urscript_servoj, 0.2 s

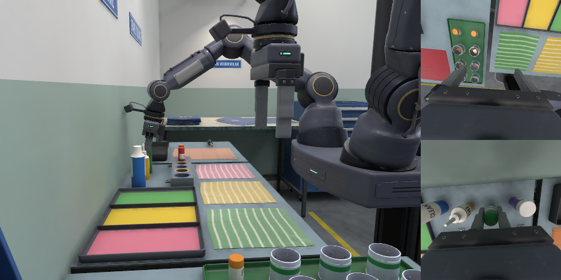R joints 5 55 3 69 -30 46 13, 644 -237 67, 21 0 -98, 0 -100 0, 27. L joints -6 8 -19 106 -19 63 -5, 387 339 233, 0 0 -100, 0 -100 0, 110. Torso joints 531. Base. Camera 539 829 291, -11 -98 -16, -99 11 0
servoj([0.0860, 0.9673, 0.0467, 1.1991, -0.5192, 0.8000, 0.2278]) # right
rq_move(192) # right
servoj([-0.0970, 0.1398, -0.3382, 1.8432, -0.3308, 1.1042, -0.0956]) # left
rq_move(0) # left
set_torso([0.531])
set_base([0.000, 0.000, 0.0000])

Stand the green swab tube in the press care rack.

servoj([0.0783, 0.9411, 0.0515, 1.1976, -0.5123, 0.8287, 0.2226]) # right
rq_move(200) # right
